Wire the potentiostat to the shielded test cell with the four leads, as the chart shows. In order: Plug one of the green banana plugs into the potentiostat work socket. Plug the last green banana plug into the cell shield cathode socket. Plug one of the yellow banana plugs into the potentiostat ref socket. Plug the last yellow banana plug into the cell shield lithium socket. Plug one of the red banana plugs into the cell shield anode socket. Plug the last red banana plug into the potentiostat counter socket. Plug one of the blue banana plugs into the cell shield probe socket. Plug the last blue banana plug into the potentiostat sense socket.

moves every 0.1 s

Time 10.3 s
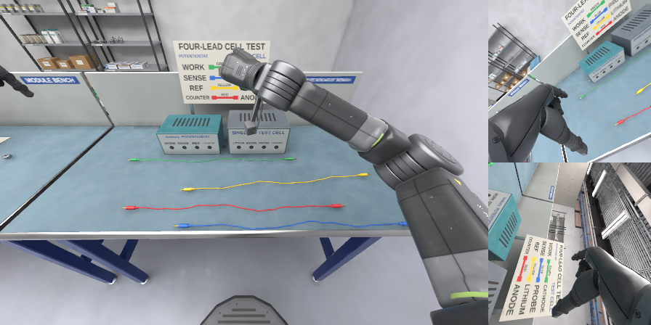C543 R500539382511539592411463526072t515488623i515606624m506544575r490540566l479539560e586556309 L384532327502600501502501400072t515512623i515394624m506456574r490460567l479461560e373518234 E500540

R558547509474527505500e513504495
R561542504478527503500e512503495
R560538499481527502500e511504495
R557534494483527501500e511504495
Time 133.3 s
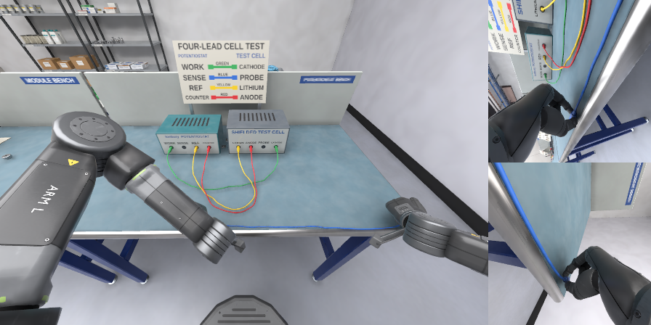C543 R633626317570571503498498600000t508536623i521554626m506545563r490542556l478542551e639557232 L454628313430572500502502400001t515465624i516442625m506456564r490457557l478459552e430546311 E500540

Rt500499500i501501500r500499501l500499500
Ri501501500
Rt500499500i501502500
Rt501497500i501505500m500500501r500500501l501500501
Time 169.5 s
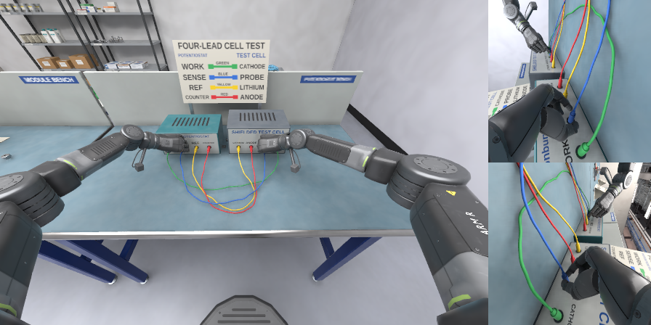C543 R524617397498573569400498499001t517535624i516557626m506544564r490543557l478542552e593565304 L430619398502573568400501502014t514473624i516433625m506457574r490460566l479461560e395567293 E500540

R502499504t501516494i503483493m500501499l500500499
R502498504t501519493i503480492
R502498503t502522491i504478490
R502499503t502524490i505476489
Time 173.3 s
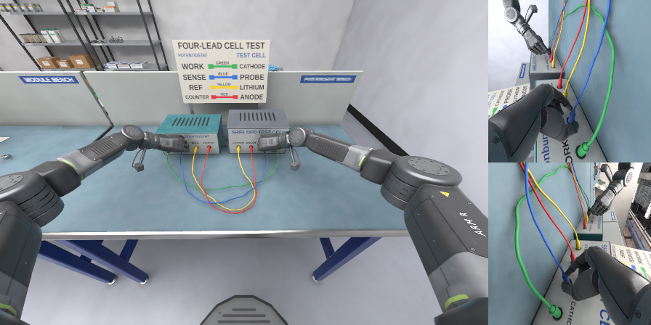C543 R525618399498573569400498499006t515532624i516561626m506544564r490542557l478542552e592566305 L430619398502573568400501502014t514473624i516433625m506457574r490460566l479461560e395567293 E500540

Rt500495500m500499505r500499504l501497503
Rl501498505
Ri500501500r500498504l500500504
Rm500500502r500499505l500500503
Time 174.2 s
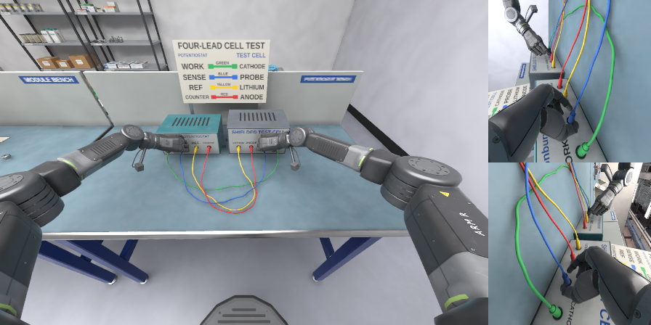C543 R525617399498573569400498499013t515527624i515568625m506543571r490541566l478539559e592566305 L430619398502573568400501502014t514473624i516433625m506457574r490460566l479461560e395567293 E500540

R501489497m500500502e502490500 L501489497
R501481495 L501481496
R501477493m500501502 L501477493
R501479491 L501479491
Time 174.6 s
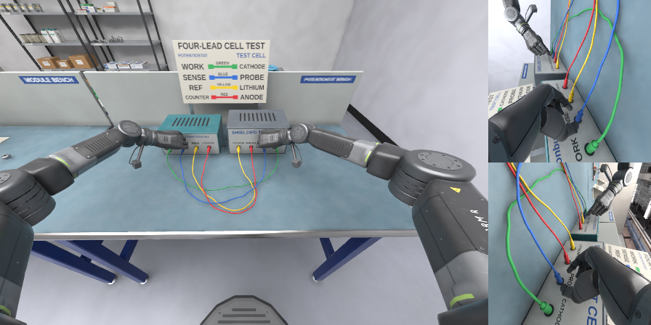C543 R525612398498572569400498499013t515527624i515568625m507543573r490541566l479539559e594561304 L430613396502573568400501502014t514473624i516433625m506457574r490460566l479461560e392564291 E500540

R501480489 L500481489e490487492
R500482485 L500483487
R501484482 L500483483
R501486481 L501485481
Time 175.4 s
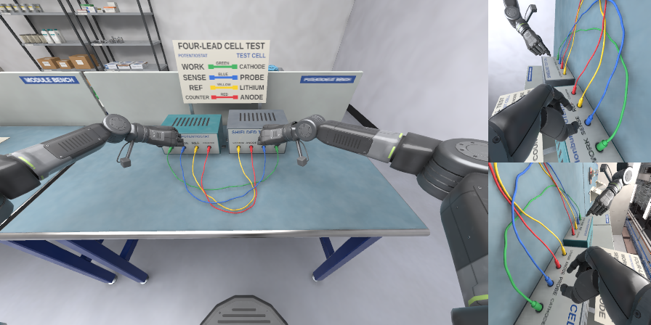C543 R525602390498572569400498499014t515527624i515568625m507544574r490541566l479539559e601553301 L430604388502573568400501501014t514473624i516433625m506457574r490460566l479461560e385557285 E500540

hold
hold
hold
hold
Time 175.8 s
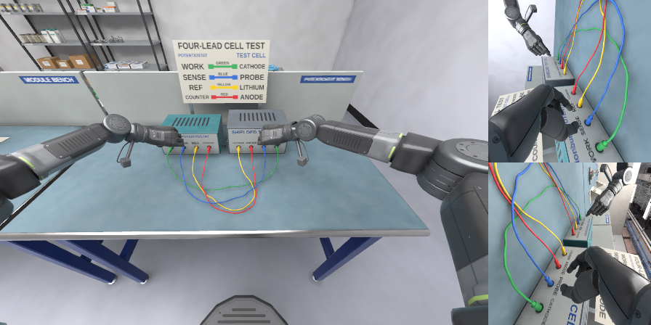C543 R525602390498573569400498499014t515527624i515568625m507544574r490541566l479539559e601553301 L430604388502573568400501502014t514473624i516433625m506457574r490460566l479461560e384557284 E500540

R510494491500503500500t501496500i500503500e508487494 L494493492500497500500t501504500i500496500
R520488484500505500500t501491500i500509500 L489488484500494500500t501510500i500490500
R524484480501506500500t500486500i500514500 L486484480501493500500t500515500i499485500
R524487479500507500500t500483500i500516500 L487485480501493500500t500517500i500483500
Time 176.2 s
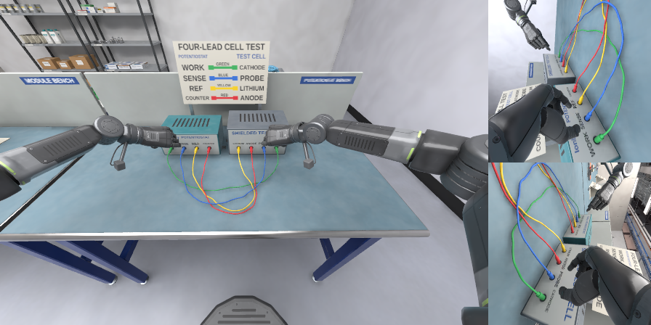C543 R532599385502572569400498505026t515518624i515576625m507544574r490541566l479539560e607547297 L426601383497573569400501495027t515482624i515423625m506457574r490460566l479461560e380555278 E500540

R524486480500507500500t500482500i500517500 L487484482500493500500t500517500i500483500
R524487481500507500500t500482500i500517500 L486485482500493500500t500518500i500483500
R524487482500507500500t500483499i500516499 L486485482500493500500t500517499i500484499
R523485481499506500500t500487498i500512498 L487486482500493500500t500513499i500488498
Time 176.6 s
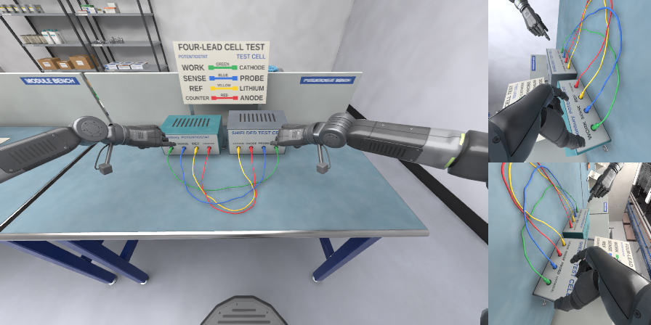C543 R542594377509572569401498515061t515495624i515599625m507544574r490541566l479539560e616543289 L420595376490572568401501484062t515505624i515400625m506457574r490460566l479461560e374551270 E500540

R522485481499506500500 L487485482500493500500
R522487481500507500500 L486486482500493500500
R523487481500507500500 L485486482500492500500
R523487481500506500500t500499500 L486486482500493500500
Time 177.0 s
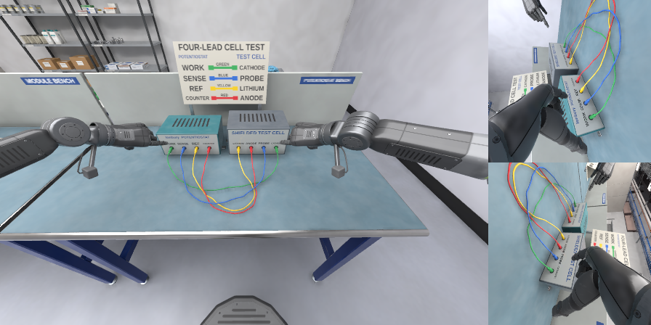C543 R551588369516572567403498525071t515488623i515605624m507544574r490541566l479539560e623542280 L414590369483572567404502474071t515512623i515396624m506457574r490460566l479461560e370549261 E500540

R523487482500506499500 L486484481501493500500
R523486482500507499500e513497478 L486484481501493501500
R524486482500507500500e512497477 L486484482500493501500
R524486482500506500500 L485485482500493500500
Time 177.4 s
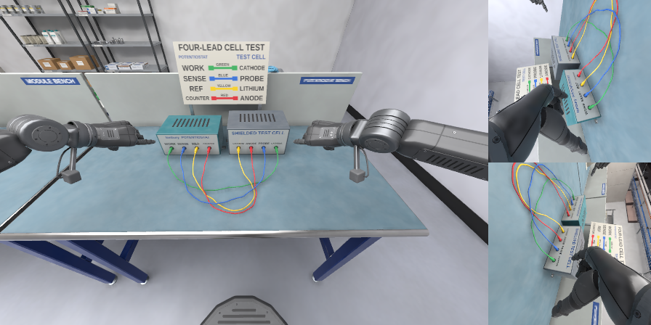C543 R561583362522572566406498534072t515487623i515605624m507544574r490541566l479539560e629541270 L407583361476571566407501464071t515512623i515396624m506457574r490460566l479461560e367549252 E500540

R524487481499506500500 L485485482500493500500e496502479
R521486483500506500500 L486485483500493500500e497501481
R513491489500504500500 L491490489e499501488
R505498496 Le500501496
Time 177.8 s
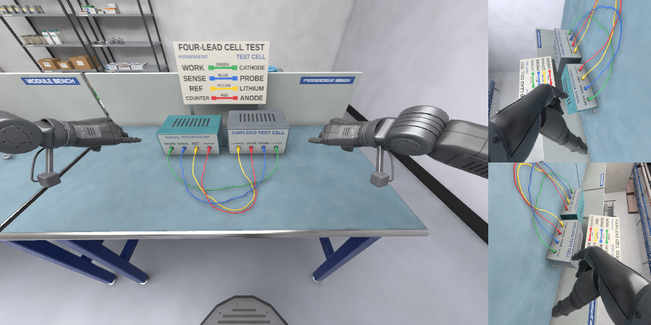C543 R570578356527572564409498541072t515488623i515605624m507544574r490541566l479539560e633542262 L401578355470571563410502456071t515512623i515396624m506457574r490460566l479461560e365550245 E500540

L500499500
hold
hold
hold
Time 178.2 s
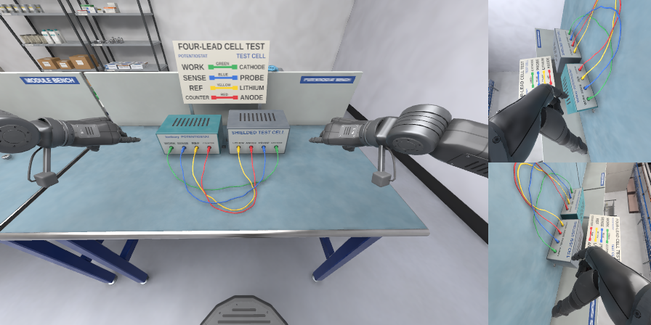C543 R570578356527572564409499541072t515488623i515605624m507544574r490541566l479539560e633542261 L401578354470572563410502456071t515512623i515396624m506457574r490460566l479461560e365550244 E500540

hold
hold
hold
hold
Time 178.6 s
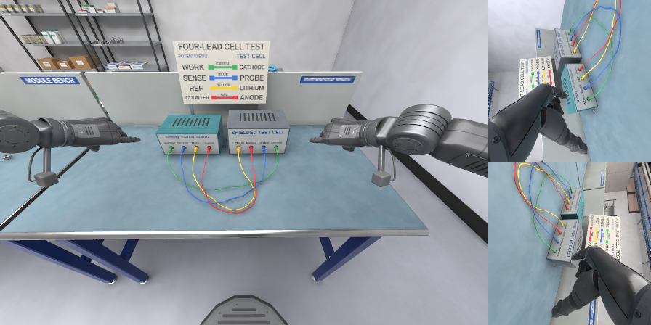C543 R570578356527572564409499541072t515488623i515605624m507544574r490541566l479539560e633542261 L401578355470572563410502456071t515512623i515396624m506457574r490460566l479461560e365550244 E500540

hold
hold
hold
hold
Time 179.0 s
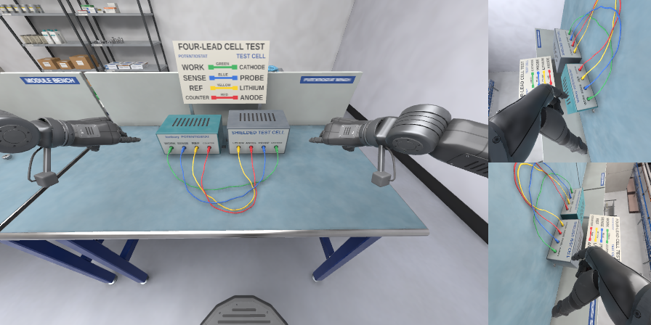C543 R570578356527572564409499541072t515488623i515605624m507544574r490541566l479539560e633542261 L401578355470572563410502456071t515512623i515396624m506457574r490460566l479461560e365550244 E500540

done
